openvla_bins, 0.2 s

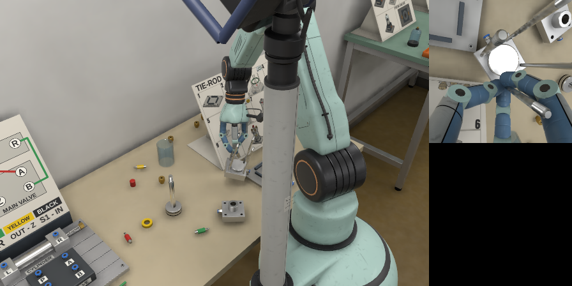R 59 18 1293, -2 95 32, -88 14 -45, 0, tips 0 -3 144, 13 0 146, -4 6 146. Base. Camera 916, 0 -79 -61

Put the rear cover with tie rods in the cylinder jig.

151 123 134 127 126 126 6 129 127 129 126 130 128 128 126 127 128 128 128
